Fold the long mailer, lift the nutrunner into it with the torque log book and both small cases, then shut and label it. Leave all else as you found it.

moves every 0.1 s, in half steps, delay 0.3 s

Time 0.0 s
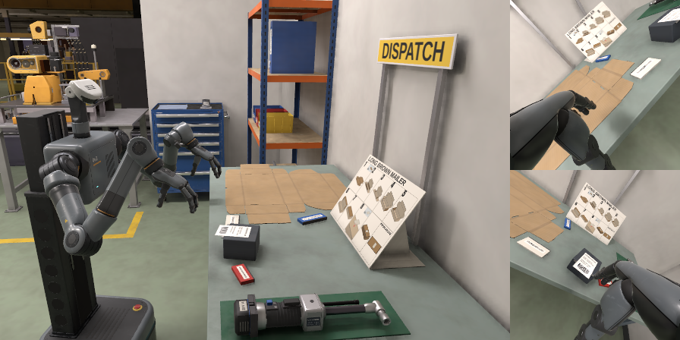C519 R434626523500600500599500489096t517487622i529606624m506607625r482607621e361650506 L441641644500600501401500511096t517513622i529394623m506393625r482393621e378661690

hold
R500496500 L500496500
R500488500e500488500 L500488500e500488500
R500476500e498474501 L500476500e498474501
R498464501e498464501 L498464501e498464501
R498454501e502458499 L498454501e504458499
R500448500e506454500 L500448500e508456497
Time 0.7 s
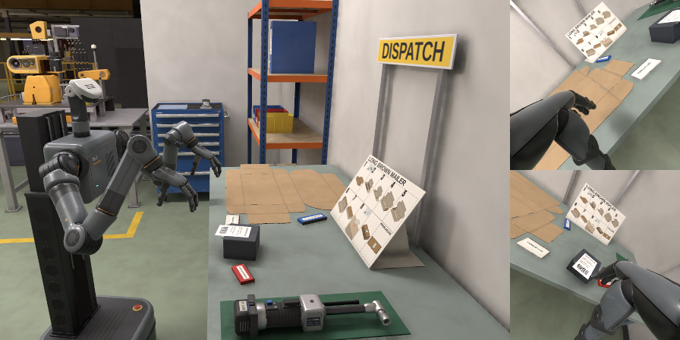C519 R434624523500600500599500489096t517487622i529606624m506607625r482607621e361649506 L441639644500600501401500511096t517513622i529394623m506393625r482393621e378660690

R500452500e506454500 L500452500e506456498
R500458500e502458499 L500460500e502460499
R500462500e498462501 L500464500e498462501
R500462500e498462501 L500462500e498460501
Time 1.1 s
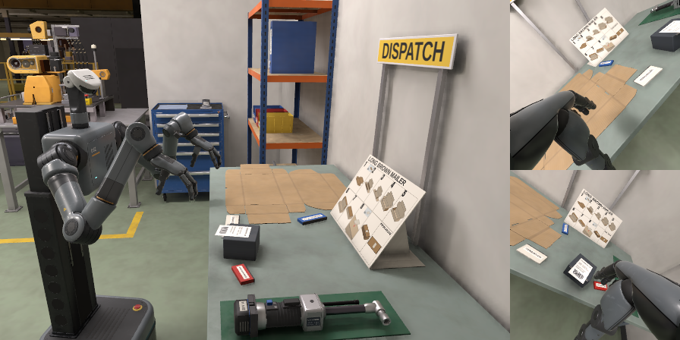C519 R434613523501600500599499489096t517487622i529606624m506607625r482607621e361640506 L441628644500600501401500511096t517513622i529394623m506393625r482393621e379651689

R500462500e498460501 L500460500e500460500
R500460500e500460500 L500458500e500460500
R500460500e500460500 L500460500e500460500
R498460501e500460500 L498460501e500460500
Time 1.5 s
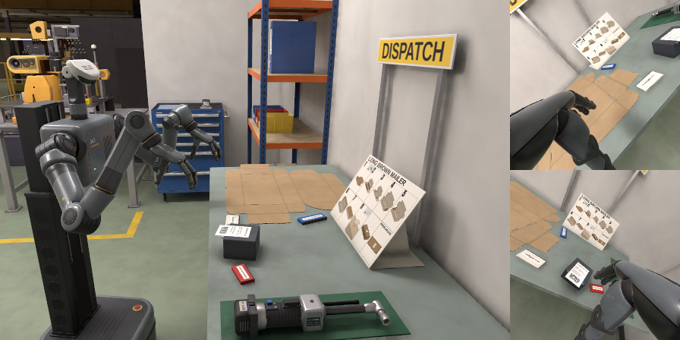C519 R434605523500600500599500489096t517487622i529606624m506607625r482607621e362631506 L441619644500600501401500511096t517513622i529394623m506393625r482393621e379642689

R498460501e500460500 L498462501e498462501
R500460500e500460500 L500460500e500460500
R500460500e498460501 L500460500e500460500
R500460500e498460501 L500460500e498460501
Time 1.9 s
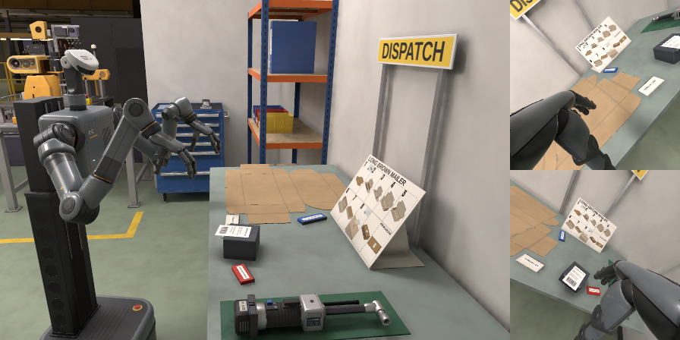C519 R434596523500600500599500489096t517487622i529606624m506607625r482607621e362622506 L441610644500600501401500511096t517513622i529394623m506393625r482393621e379633689

R500462500e497460499 L500462500e498460501
R500468500e494464500 L500468500e494464502
R500478500e494474500 L500478500e492472503
hold
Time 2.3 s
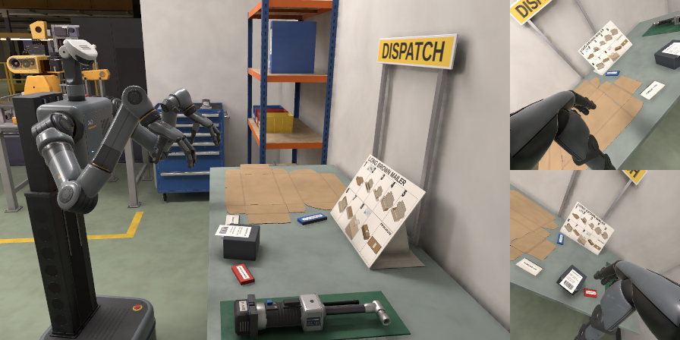C519 R434587523500600500599500489096t517487622i529606624m506607625r482607621e362613506 L441601644500600501401500511096t517513622i529394623m506393625r482393621e379624689

hold
hold
hold
hold
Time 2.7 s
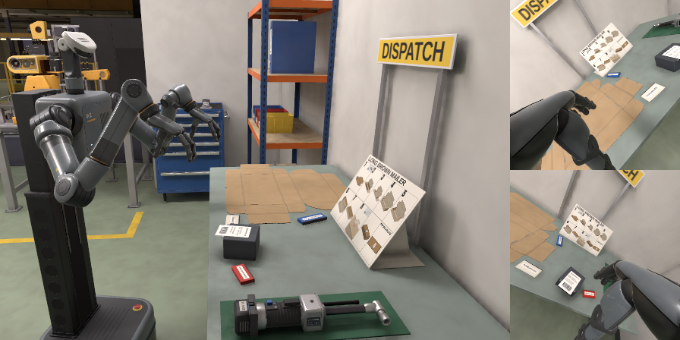C519 R433583523500600500599500489096t517487622i529606624m506607625r482607621e360607506 L441598644500600501401500511096t517513622i529394623m506393625r482393621e378618690

hold
R498498501 B498500508
B493500522
R499498503 L497498503 B487500539
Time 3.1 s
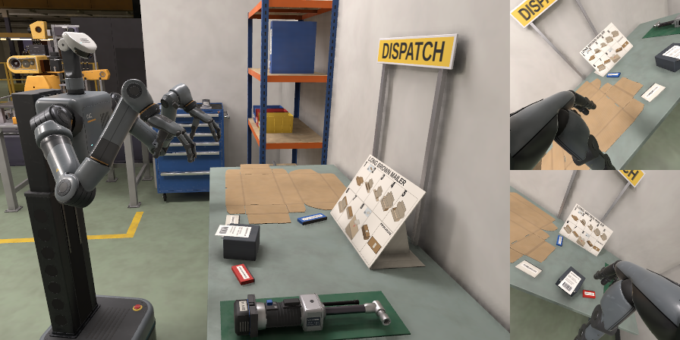C519 R434583523500600500599500489096t517487622i529606623m506607625r482607621e361607506 L441598644500600501401500511096t517513622i529394623m506393625r482393621e378618690

B483499553
R496496508 B480499563
B478499567
L500500500 B478499568
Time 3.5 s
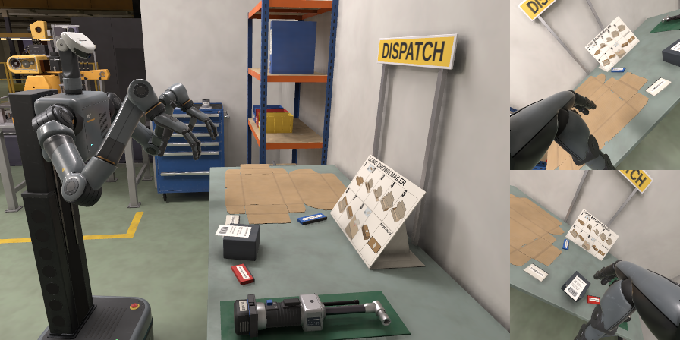C519 R437583533500600500600500497096t517487622i529606624m506607625r482607621e364607509 L434598654500600501400500503096t517513622i529394623m506393625r482393621e370618694

L499500498 B479499565
B481499558
B485499546
R499498498 B490499531
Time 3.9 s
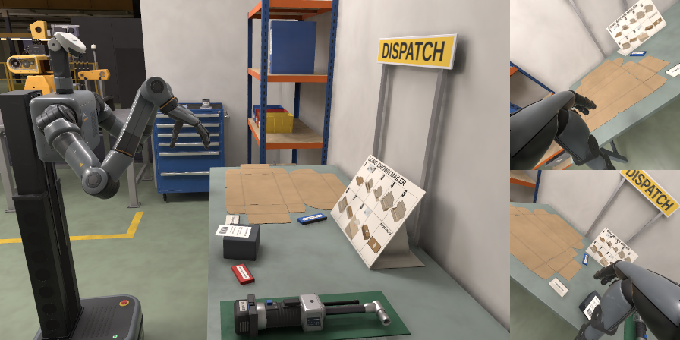C519 R440583562500600500598500518096t517487622i529606623m506607625r482607621e373607522 L412598680500600501402500483096t517513622i529394623m506393625r482393621e343618704

L505500496 B495500514
R504502494 B501500505
L507500496 B506500507
B511500518
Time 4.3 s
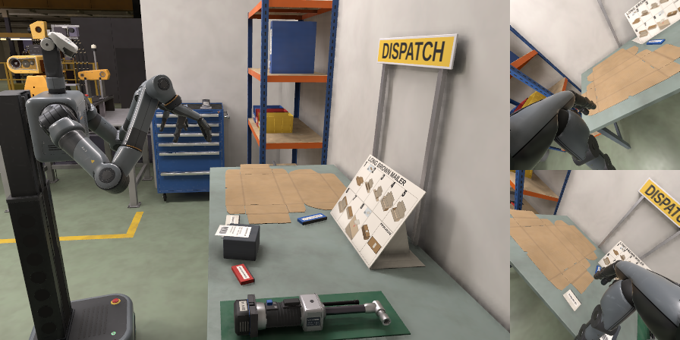C519 R438582579501600500595499530096t517487622i529606623m506607625r482607621e379607533 L396598693500600501405500470096t517513622i529394623m506393625r482393621e322618709

L501502504 B517500529
R501500508 B522500539
L500502506 B526501546
R503502503 B531501554
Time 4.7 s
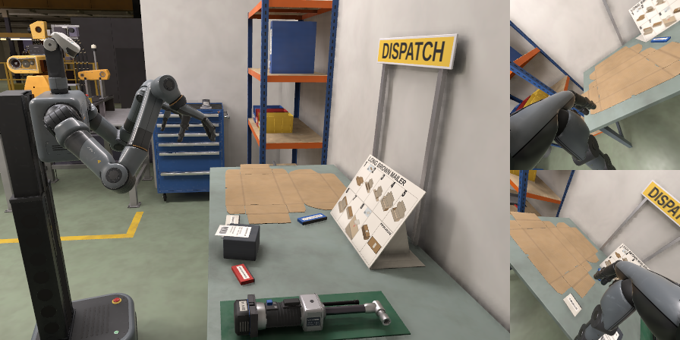C519 R443583584500600501594499534096t517487622i529606624m506607625r482607621e383607536 L397597696500600501406500467096t517513622i529394623m506393625r482393621e321618710

L501500502 B535502559
R501500504 B538502564
B541502569
B543503573
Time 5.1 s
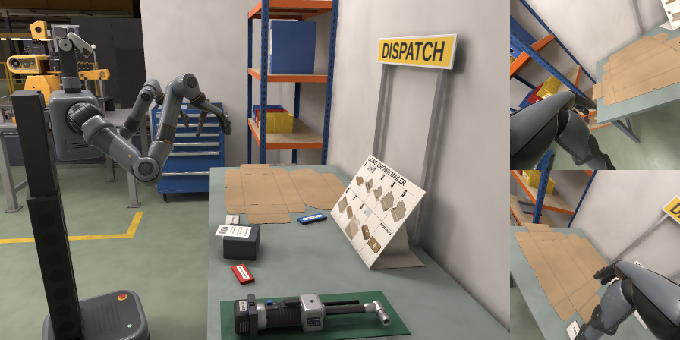C519 R457583611500600501588499547096t517487622i529606624m506607625r482607621e403607554 L394597716500600501411500454096t517513622i529394623m506393625r482393621e318618717

B545503579
L496500501 B547504580
B548504580
B548504580
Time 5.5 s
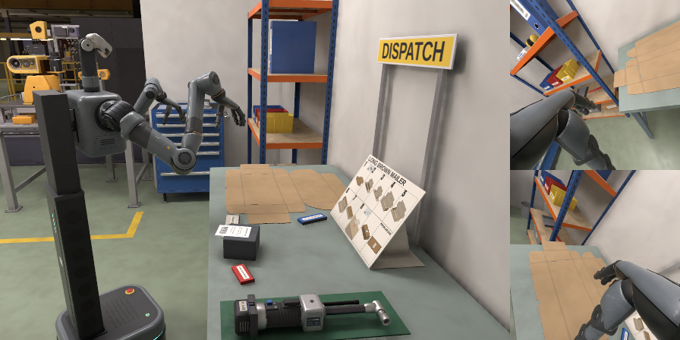C519 R469583655500600501576500565096t517487622i529606623m506607625r482607621e428607585 L386598743499600501424500435096t517513622i529394623m506393625r482393621e311618728

B548504579
L498500501 B547504577
B545504574
B542503570
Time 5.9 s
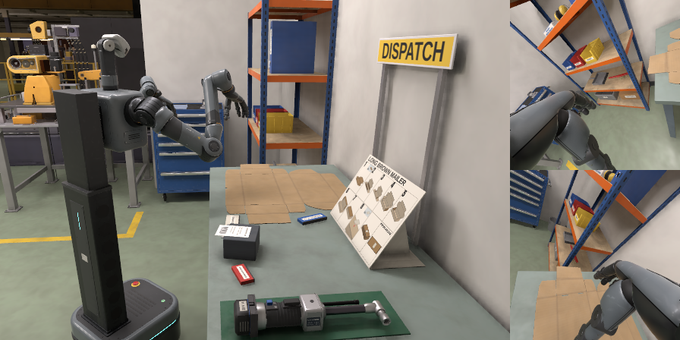C519 R471583707500600500558500582096t517487622i529606623m506607625r482607621e449607629 L369598772499600500442500419096t517513622i529394623m506393625r482393621e300618738

R497498499 B539503564
B537503559
B533502554
B528502546
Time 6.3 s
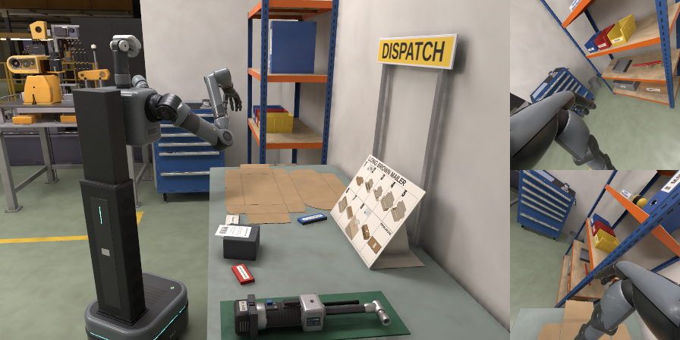C519 R462583754500600500537500593096t517487622i529606623m506607625r482607621e458607674 L347598794499600500462500407096t517513622i529394623m506393625r482393621e288618745

R501498496 L501498497 B524502539
B519501531
B514501522
L503498495 B509501515
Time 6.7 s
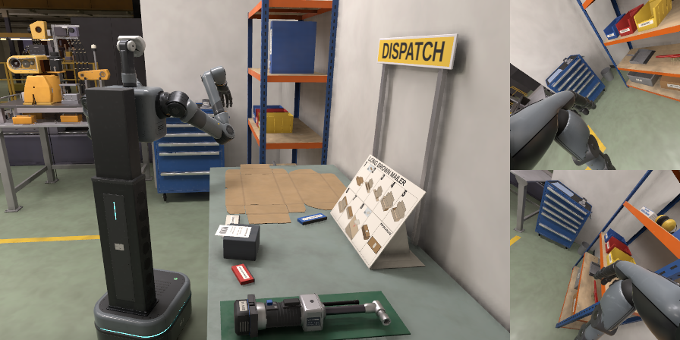C519 R449583785500600500522500598096t517487622i529606623m506607625r482607621e458607707 L329598806499600500478500403096t517513622i529394623m506393625r482393621e278618748

R503498495 L503498497
B501501499
B501501491
R501500497 B501501483
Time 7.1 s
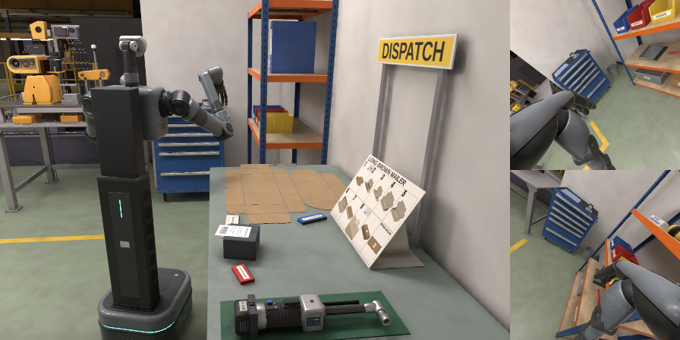C519 R443583796500600500516500599096t517487622i529606623m506607625r482607621e456607722 L323598810499600500484500401096t517513622i529394623m506393625r482393621e274618749

B502501474
L504500501 B504501467
R502500499 B504501459
R502500499 B505501451
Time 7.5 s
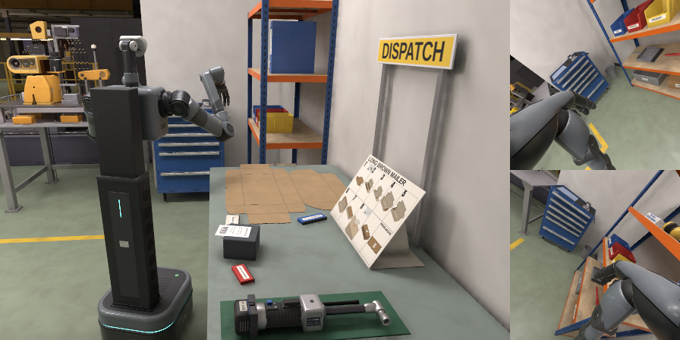C519 R448583793500600500520500598096t517487622i529606623m506607625r482607621e458607719 L328598811499600500480500402096t517513622i529394623m506393625r482393621e276618752

R503500497 B506501446
L502500499 B506501440
B506500433
B507500428
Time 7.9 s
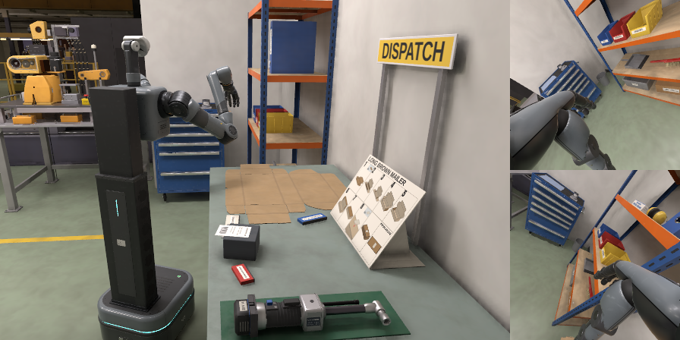C519 R462583781500600500532500595096t517487622i529606623m506607625r482607621e462607708 L346598814499600500468500405096t517513622i529394623m506393625r482393621e286618762

R501500497 B508500424
B508500421
B509500417
B509500415
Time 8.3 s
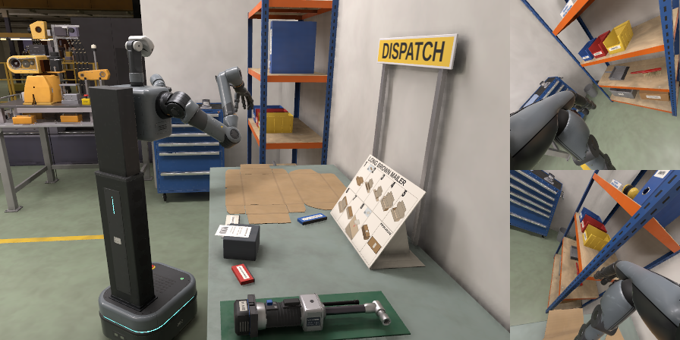C519 R482583759500600500550500587096t517487622i529606623m506607625r482607621e467607688 L374598815499600500449500414096t517513622i529394623m506393625r482393621e304618775

B509500414
L501498497 B509500414
B509500414
B509500415
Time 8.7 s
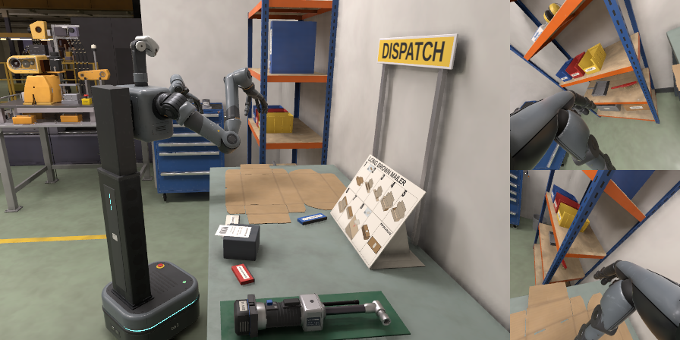C519 R499583728500600500570500572096t517487622i529606623m506607625r482607621e467607663 L408598808499600500430500429096t517513622i529394623m506393625r482393621e329618786

B509500417
B509500420
L498500501 B508500423
B508501427
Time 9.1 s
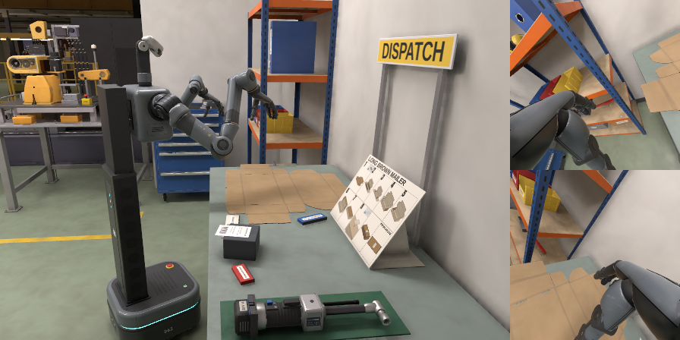C519 R508583693500600500585500552096t517487622i529606623m506607625r482607621e461607638 L440598793499600501415500448096t517513622i529394623m506393625r482393621e359618791

B508501432
B507501437
B506501443
B505501451
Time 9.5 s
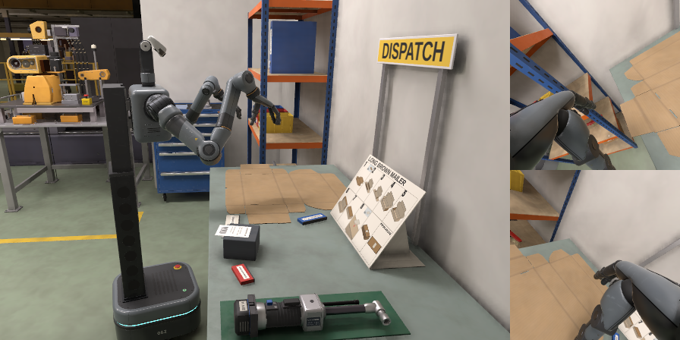C519 R508583661500600500595500533096t517487622i529606623m506607625r482607621e450607617 L464598774500600501405500468096t517513622i529394623m506393625r482393621e385618789

R499498503 B505501458
L499500503 B504501465
L499500504 B503501473
B503501482
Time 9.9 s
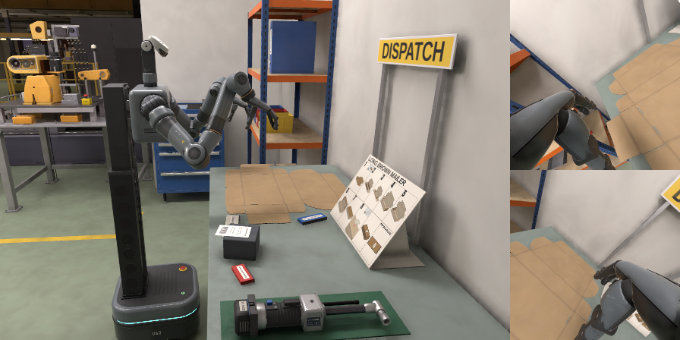C519 R504583637500600500599500517096t517487622i529606623m506607625r482607621e439607603 L478598756500600501401500484096t517513622i529394623m506393625r482393621e404618784

R499500503 B502501491
L499500503
hold
hold
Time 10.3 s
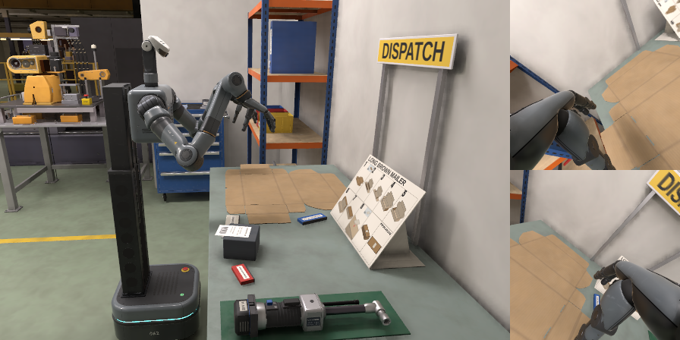C519 R501583627500600500600500510096t517487622i529606623m506607625r482607621e433607597 L484598748500600501400500491096t517513622i529394623m506393625r482393621e413618780

hold
hold
hold
hold
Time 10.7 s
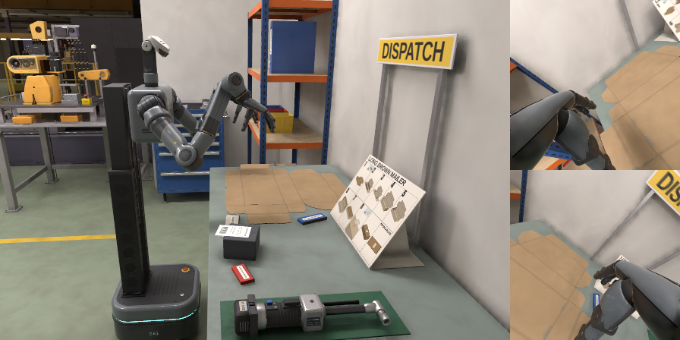C519 R501583627500600500600500509096t517487622i529606623m506607625r482607621e432607596 L484598748500600501400500491096t517513622i529394623m506393625r482393621e414618780

hold
R519540487499498484500t500504501i500496501m500496500r500496500e449518468 L520532508500504487500t500496501i500504501m500504500r500505500 B500500500
R539580477498496469500m500495500r500495500e408544459 L542564518498508475500m500505500
R542594469500494468500i500496501m500495500r500495500e405554479 L549574520497508473500i500504501m500505500r500505500
R544592467499494473500t500506501i499494500m500495500r500495500 L551572521498508475500t500494501i499506500m500505500r500505500
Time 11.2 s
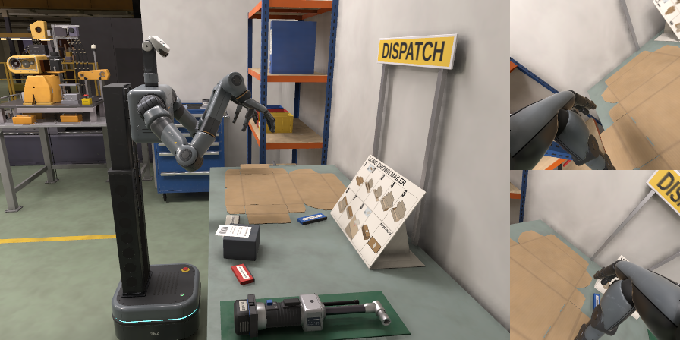C519 R501583628500600500600500509096t517487622i529606623m506607625r482607621e433607597 L484598748500600501400500491096t517513622i529394623m506393625r482393621e414618780

R547592465500494481500t500508501m500495500r500495500 L554574522501508483500t500492501m500505500r500505500
R552594466500494487500i500495500m500495500r500495500 L554576522501508489500i500505500m500505500r500505500
R556594465501494496500t500504500i500495500m500495500r500495500 L556574522501506496500t500496500i500505500m500505500r500505500
R554594465501494502500t500503500i499495500m500495500r500495500 L558574521502506499500t500497500i499505500m500505500r500505500
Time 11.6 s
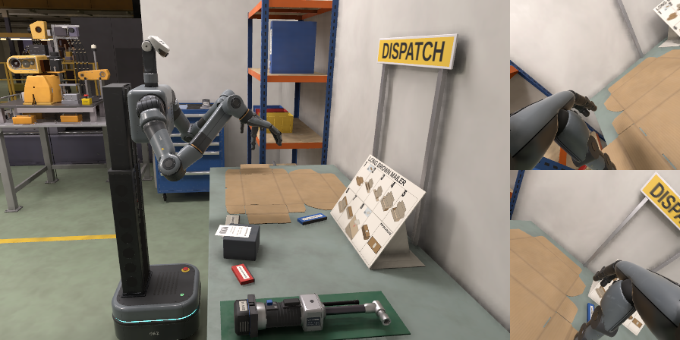C519 R511601621522598500597479513092t517492623i528600625m506601625r483601621e414617591 L495612752518598499402518497091t517508623i528400625m506399625r483399621e399624783

R553590463501494508500t500503500i500495500m500495500r500495500 L560572522501506504500t500497500i500505500m500505500r500505500
R555588463501494510500t500504500i500495500m500495500r500495500 L560572522503506508500t500496500i500505500m500505500r500505500
R556588465502494512500i500495500m500495500r500495500 L561570520503506509500i500505500m500505500r500505500
R556588465501496510500t500503500i500495500m500495500r500495500 L561570520503506508500t500497500i500505500m500505500r500505500
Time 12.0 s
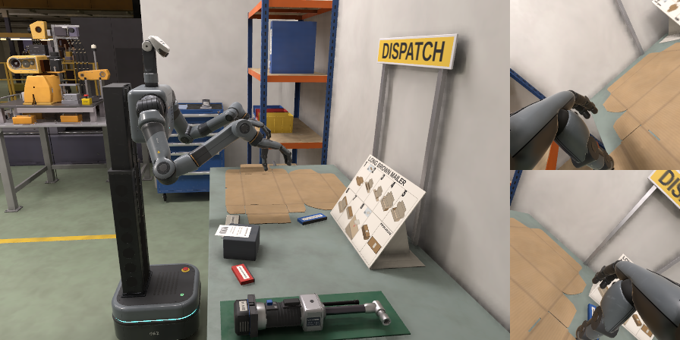C519 R522621614525597501595475518077t517500624i528592625m506595625r483594621e409620593 L507628756521598499402521503077t517500624i528407625m506405624r483406621e397625782

R553590463500496506500t500503500i500495500m500495500r500495500 L558570521501506504500t499497500i500505500m500505500r500505500
R546586468499496504500t500503500i500495500m500495500r500495500 L551566521500506500500t499497500i500505500m500505500r500505500
R527552480t499503500i500495500m500495500r500495500 L530540515t500497500i500505500m500505500r500505500
R508516493t499503500i500495500m500495500r500495500 Lt500497500i500505500m500505500r500505500
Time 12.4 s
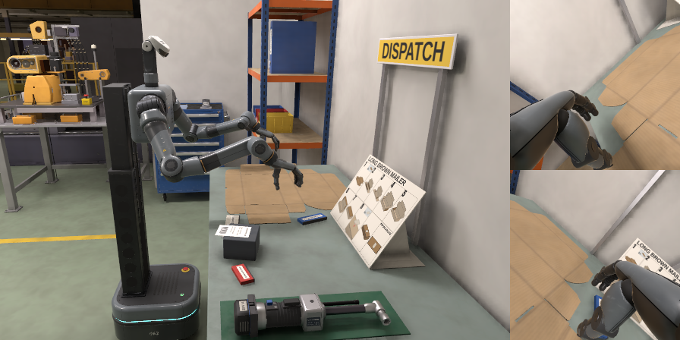C519 R534641606516599504596484522067t517504624i527587625m506588625r484588621e417618594 L520644761514599500401514508067t517496624i527413625m506412624r484412621e405622781

Rt500504500i500495500m500495500r500495500 Lt500497500i500505500m500505500r500505500
Ri500495500m500495500r500495500 L497498499500500500500t500496500i500505500m500505500r500505500
Rt500504500i500495500m500495500r500495500 Lt500496500i500505500m500505500r500505500
Rt500504500i500495500m500495500r500495500 L502502499t500496500i500505500m500505500r500505500
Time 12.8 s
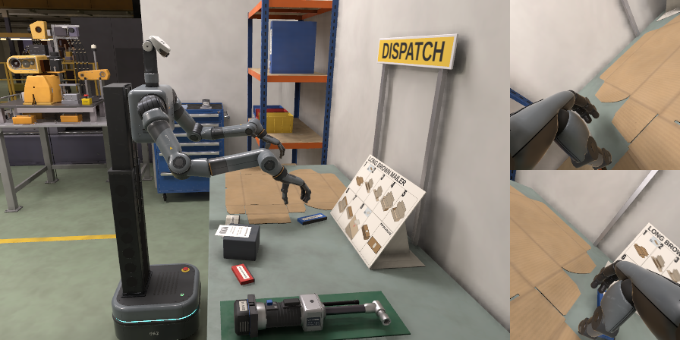C519 R541653602513599504596486524058t517507624i527580625m506582625r484582621e423616597 L528653764514599500402514511058t517493624i527420625m506418625r484418621e410621779

Rt500504500i500495500m500495500r500495500 Lt500496500i500505500m500505500r500505500
R500500500t500505500i500495500m500495500r500495500 L500502500t500495500i500505500m500505500r500505500
R500500500t500505500i500495500m500495500r500495500 Lt500495500i500505500m500505500r500505500
Rt500505500i500495500m500495500r500495500 Lt500495500i500505500m500505500r500505500
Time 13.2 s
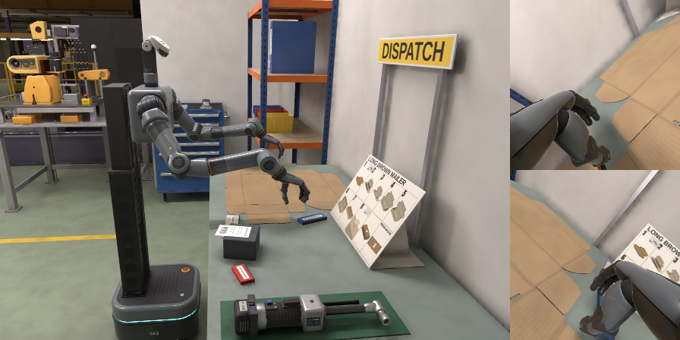C519 R541653602514599504596486524047t517512624i526574625m506576625r485576621e423616597 L528653764514599500402514510047t517489624i526426625m506424625r485424621e410621779

Rt500505500i500495500m500495500r500495500 Lt500495500i500505500m500505500r500505500
Rt500506500i500495500m500495500r500495500 Lt500494500i500505500m500505500r500505500
Rt500506500i500495500m500495500r500495500 Lt500494500i500505500m500505500r500505500
Rt500506500i500495500m500495500r500495500 Lt500494500i500505500m500505500r500505500
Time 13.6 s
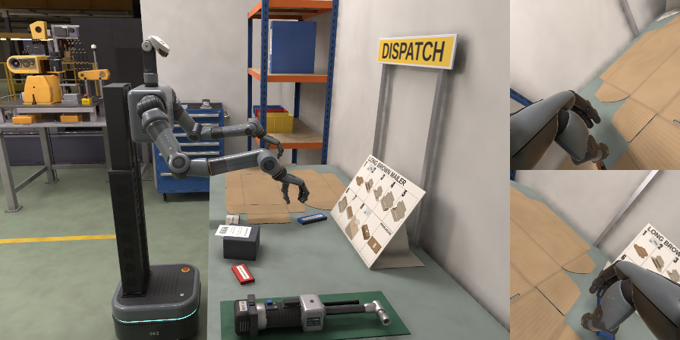C519 R541653602514599504596486524035t517517624i525568625m506570625r485569621e423616597 L528653764514599500402514510035t517483624i525432625m506430625r485431621e410621779

Rt500506500i500495500m500495500r500495500 Lt500494500i500505500m500505500r500505500
Rt500506500i499495500m500495500r500495500 Lt500494500i500505500m500505500r500505500
Rt500506500i499495500m500495500r500495500 Lt500494500i499505500m500505500r500505500
Rt500506500i499494500m500495500r500495500 Lt500494500i499506500m500505500r500505500
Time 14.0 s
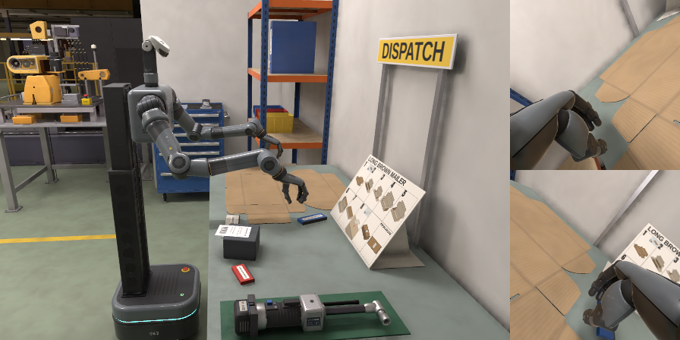C519 R541653602514599504596486524023t517524624i525562625m506564625r486563621e423616597 L528653764514599500402514510023t517476624i525438625m506436625r486437621e410621779

Rt500506500i499494500m500495500r500495500 Lt500494500i499506500m500505500r500505500
Rt500506500m500495500r500495500 Lt500494500m500505500r500505500
Rt500506500m500495500r500496500 Lt500494500m500505500r500504500
R499526498500498500500t500506500 L497526497t500494500
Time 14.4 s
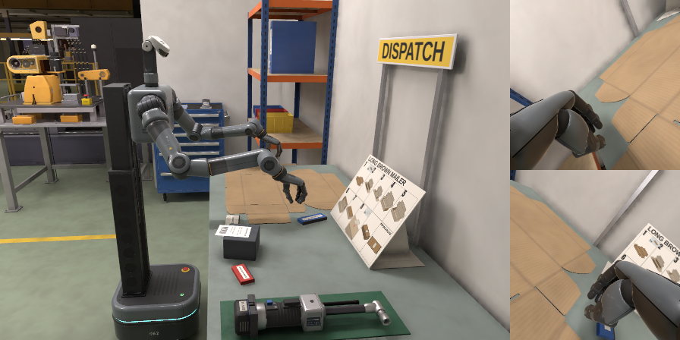C519 R541653602514599504596486524009t517531624i524556625m506557625r487557621e423616597 L528653764514599500402514510009t517469624i524444625m506443625r487443621e410621779

R498560494t500505499i500499499m500499499 L496560493t500494500
R498566494t501510496i500494497m500497498 L496566493t500493498i500504499m500502499
R499550496t502521491i499488495m500494497 L496552495t501487495i499507497m500503498
R490530501t504530485i499482492m500491496 L487532498t502486494i499509496m500504498
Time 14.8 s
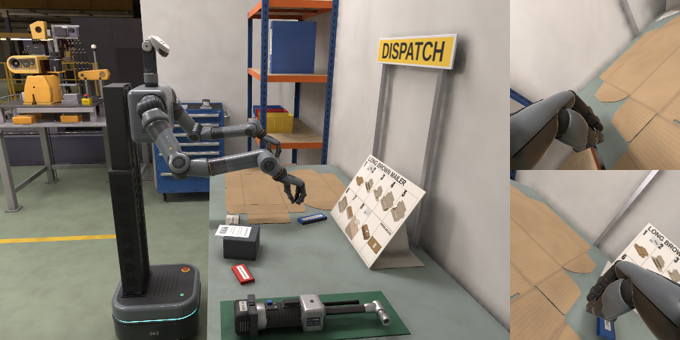C519 R541655601514599504596486524000t517538624i524552625m506552625r487552621e423616597 L527655764514599500401514510000t517462624i524448625m506448625r487448621e409621779

R477516506m500492496 L477516499t504475488i499515493m500507496
R469504508i499482491 L469506502t505471485i499518491m500509496
R466504511 L463504504
R473504526 L467504521500498500500
